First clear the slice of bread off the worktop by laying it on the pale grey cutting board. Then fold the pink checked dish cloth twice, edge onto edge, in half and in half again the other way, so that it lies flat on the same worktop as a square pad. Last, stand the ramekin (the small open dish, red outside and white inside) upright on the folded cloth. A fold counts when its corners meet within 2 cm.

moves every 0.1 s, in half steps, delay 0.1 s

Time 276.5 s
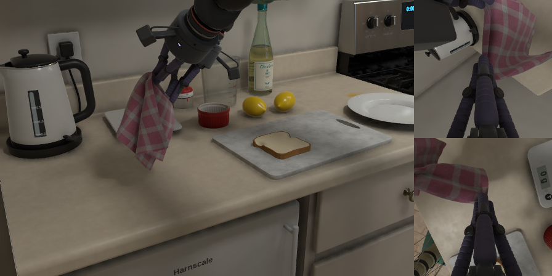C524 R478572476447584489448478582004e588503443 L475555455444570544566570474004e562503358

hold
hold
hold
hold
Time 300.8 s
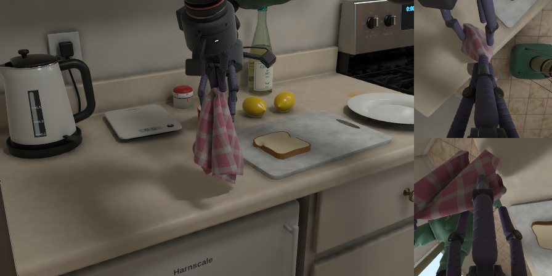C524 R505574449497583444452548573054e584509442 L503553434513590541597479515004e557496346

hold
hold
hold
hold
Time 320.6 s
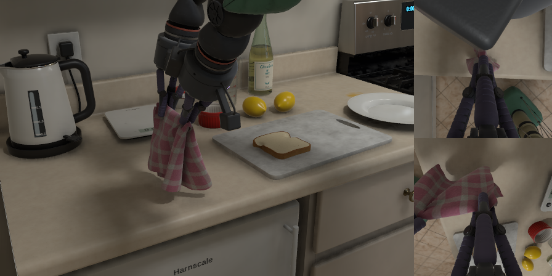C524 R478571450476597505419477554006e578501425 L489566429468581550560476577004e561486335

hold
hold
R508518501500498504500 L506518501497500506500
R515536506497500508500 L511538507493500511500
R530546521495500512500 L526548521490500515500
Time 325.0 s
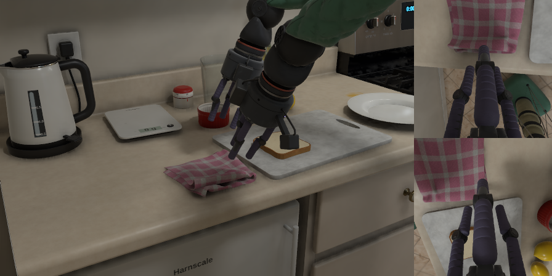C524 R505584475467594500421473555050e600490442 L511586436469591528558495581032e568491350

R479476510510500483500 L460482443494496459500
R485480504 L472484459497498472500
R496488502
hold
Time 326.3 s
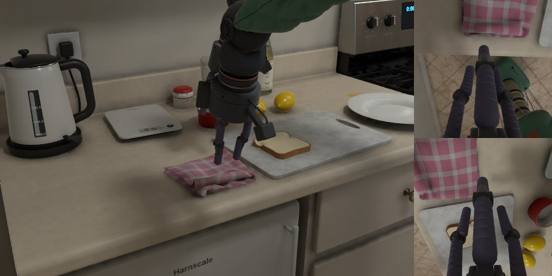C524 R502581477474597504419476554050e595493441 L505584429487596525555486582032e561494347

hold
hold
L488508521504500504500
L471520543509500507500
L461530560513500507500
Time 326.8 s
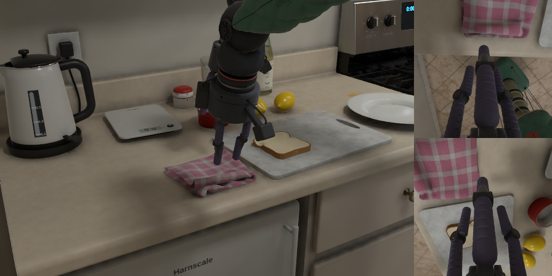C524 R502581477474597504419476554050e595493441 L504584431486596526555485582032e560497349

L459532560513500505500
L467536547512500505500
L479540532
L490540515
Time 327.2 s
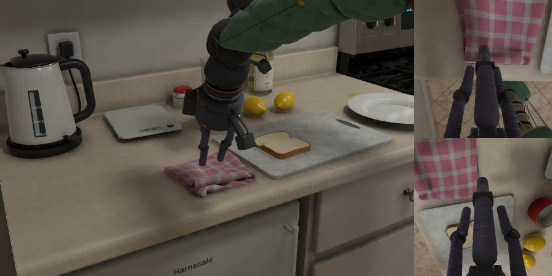C524 R502581477474597504419476554050e595493441 L498590441484593532556482581032e558506354

L498536504
L503532494
L505528488
L508524485
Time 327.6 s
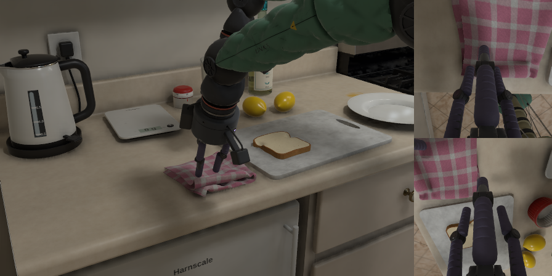C524 R502581477474597504419476554050e595493441 L496599443483593533556481581032e557512356

L508522485
L507520487
L507516487
L505504487
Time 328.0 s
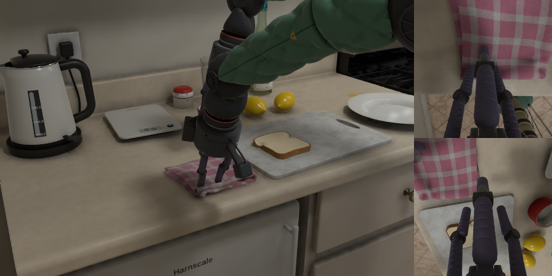C524 R502581477474597504419476554050e595493441 L497603441483593533556481581032e556512355

L506490485
L505472487
L505458487
L502448478500504500500
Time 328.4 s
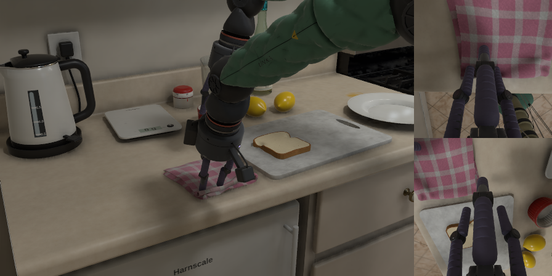C524 R502581477474597504419476554050e595493441 L498602438483593533556481581032e557508353

L504448464498508500500
L503448452496512498500
L506450448494514497500
L504464462
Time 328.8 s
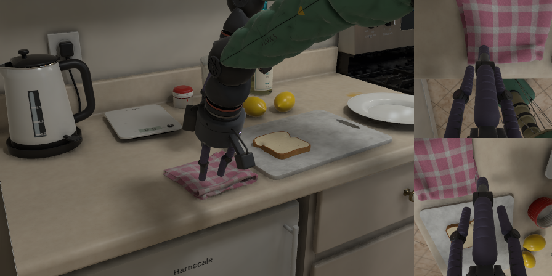C524 R502581477474597504419476554050e595493441 L498594434484593533559482579032e557502349

L504480480
hold
hold
hold
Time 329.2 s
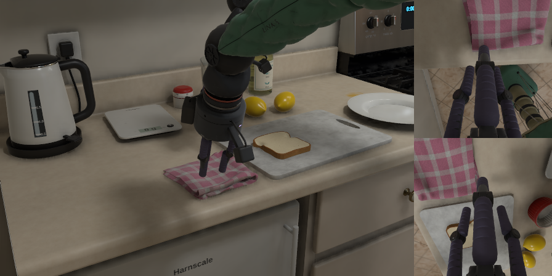C524 R502581477474597504419476554050e595493441 L499590429487594532562483576032e557499346

hold
hold
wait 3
R481504494503490510495
R458512494506480523490
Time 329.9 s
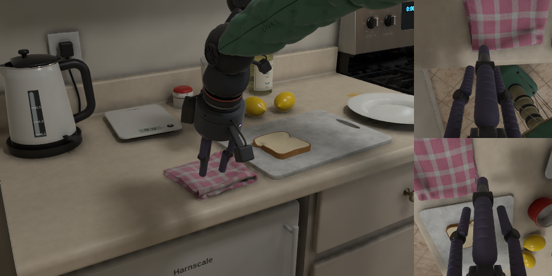C524 R502581477474597504419476554050e595493441 L499590429487594532562483577032e557499346

R445518492507472531500
R440518494509472533485
R440520494509472533500
R440522494509472533496
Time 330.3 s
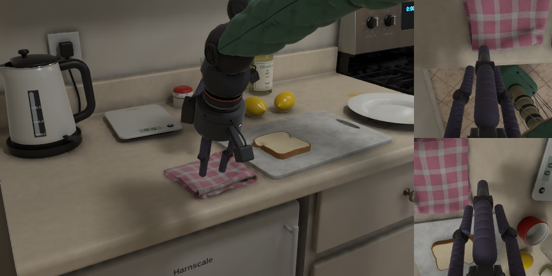C524 R491584476457590503417460539035e594496442 L499590429487594532562483577032e557499346

R440522494508472535500 L502496496
R440520496508472535495
R442524494508472535500
R442528494508472535495
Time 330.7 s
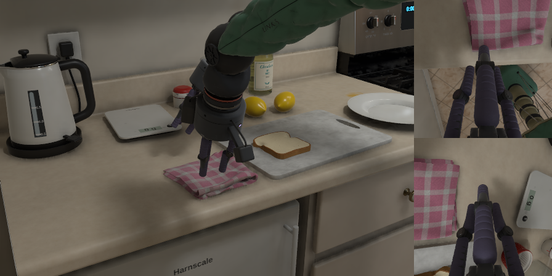C524 R480589475440580497422442522026e591503444 L499590429487594532562483577032e557499346

R445540492508472535500
R447544492509472533496
R456540493507478527500
R466528494506484523500
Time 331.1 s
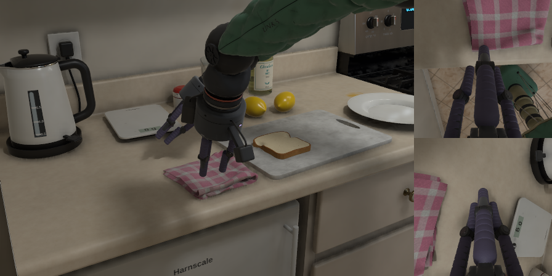C524 R471595474428568490431428508016e587513446 L499590429487594532562483577032e557499346

R473520493504488519500e485582490
R476518495502488516500e490600481
R483516494503490512500e493598475
R492508495e494566483
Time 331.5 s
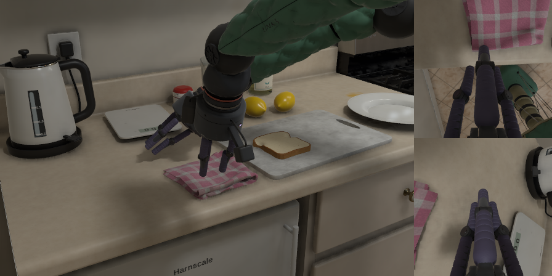C524 R464601474421559484440420499016e585531444 L499590429487594532562483577032e557499345

hold
R502496496
hold
hold
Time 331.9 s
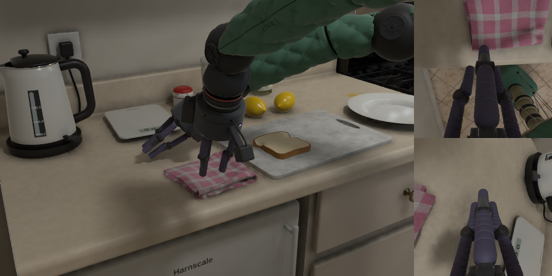C524 R463602473420557483442418498016e585534443 L499590429487594532562483577032e557498346

R523484494495508489503
R545472491488516477507
R559462490485522468500
R563464491485524466511
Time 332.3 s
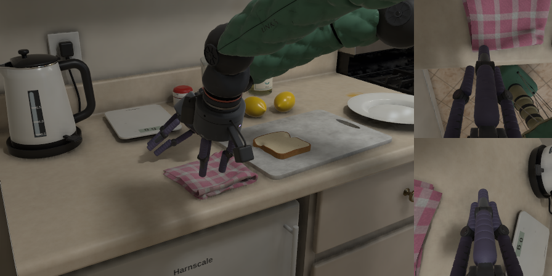C524 R469599473425565486434425507020e588523443 L499590429487594532562483577032e557498346

R561472492486524464500
R561480492486524464503
R561486492484524464500
R561490492484524464504
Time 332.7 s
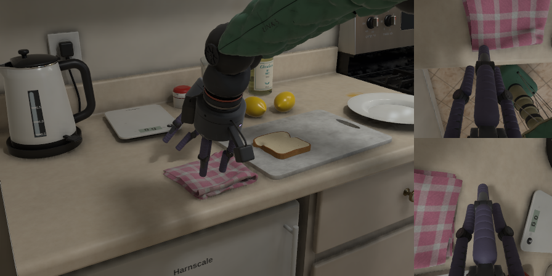C524 R480595472438578490422442524031e591511443 L499590429487594532562483577032e557498346

R563492491486524464500
R563494491486524464504
R563496491486524464500
R565500493486524464503
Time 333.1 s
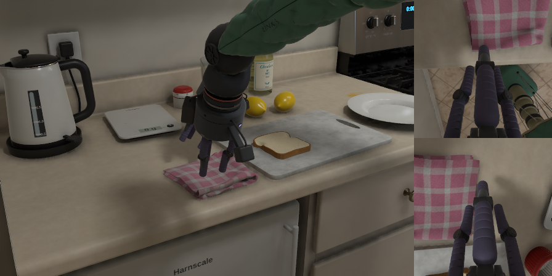C524 R491595471454588490417462541039e593505442 L499590429487594532562483577032e557498346

R565506493486524464500
R563508495485522466500
R545506495489516475500
hold
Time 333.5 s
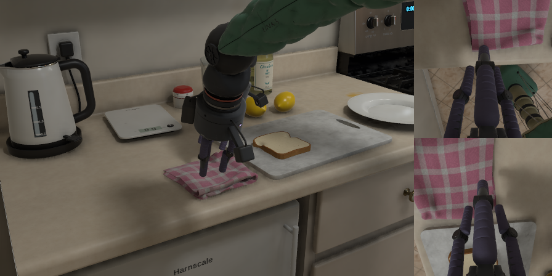C524 R502597470471595487418482554042e594504443 L499590429487594532562483577032e557498346

hold
hold
hold
R495512493
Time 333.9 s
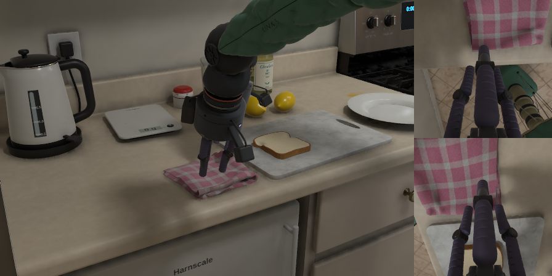C524 R503597470473595486418485555042e594504443 L499590429487594532562483577032e557498346

R491530491
R491538489
R499534494
R506518499
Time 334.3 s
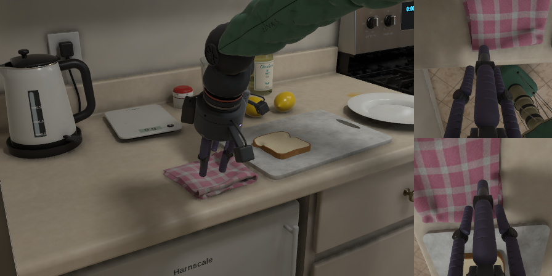C524 R501602469473595486418485555042e592508443 L499590429487594532562483577032e557498346

R512508499
R514500501
R514498501
R512498503
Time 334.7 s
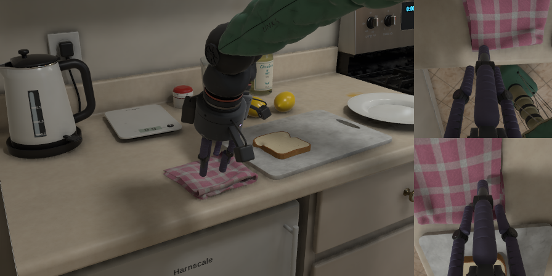C524 R503605469473595486418485555042e592508443 L499590429487594532562483577032e557498346

R510494503
R508486499
R506476497
R501460494
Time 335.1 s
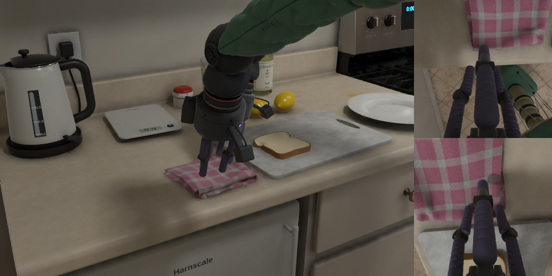C524 R504604470473595486418484555042e593507444 L499590429487594532562483577032e557498346

R496452496
R496460498
hold
R502492496
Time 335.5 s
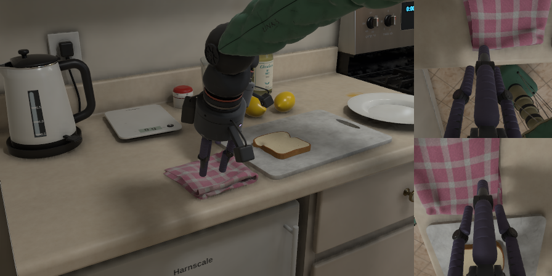C524 R504597470473595486418485555042e594504443 L499590429487594532562483577032e557498346

hold
hold
R488500517
R474506539
R466510557
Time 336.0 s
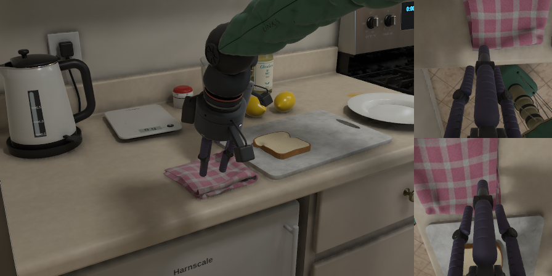C524 R501597473473595486418485555042e592507444 L499589429487594532562483577032e557498346

R466512557
R478518540
R488524521
R495528506
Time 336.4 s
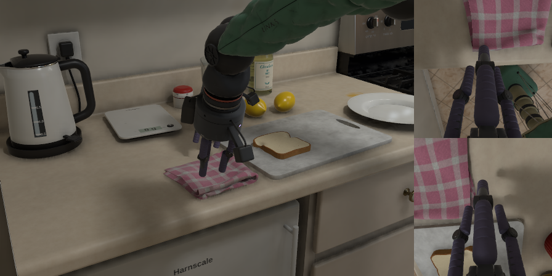C524 R496602481473595486418485555042e587518446 L499590429487594532562483577032e557498346

R500526500
R502522498
R502520496
R502512498
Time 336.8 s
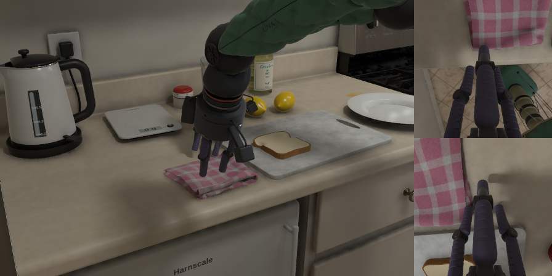C524 R496606482473595486418485555042e586521447 L499590429487594532562483577032e557498345

R504508498
R508508499
R512506501
R516506504
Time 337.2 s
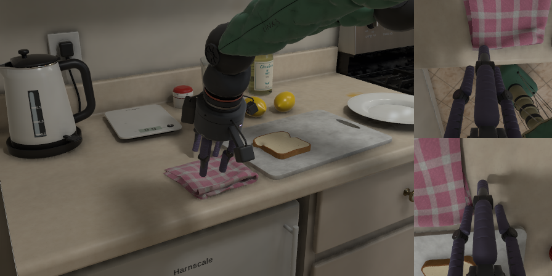C524 R496606482473595486418485556042e586521447 L499590429487594532562483577032e557499346

R517506506
R516506504
R512504501
R506500499
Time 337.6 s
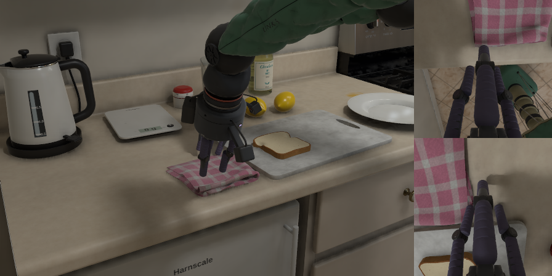C524 R499606483473595486418485556041e588520448 L499590429487594532562483577032e557499346

R504492498
R502476500
R498460502
R494442499
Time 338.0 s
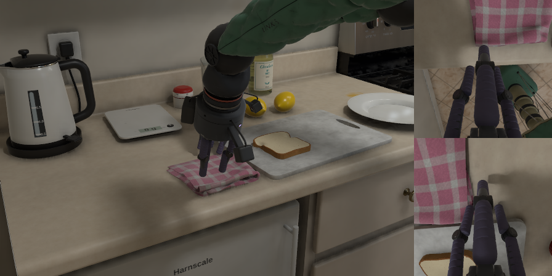C524 R499604484473595486418485555042e588519448 L499590429487594532562483577032e557498346

R493438493
R497454492
R499476494
hold
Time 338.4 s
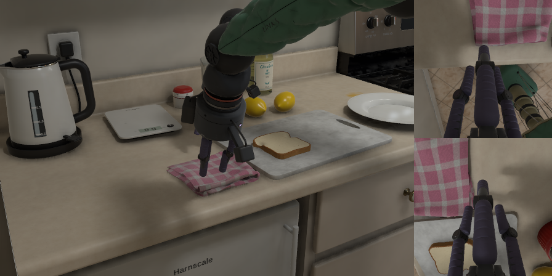C524 R498596484473595486418484555042e588515447 L499590429487594532562483577032e557498346

hold
hold
R506498481513496493500 L494494485500502500500
R508500465525492489494 L487492474500504500500
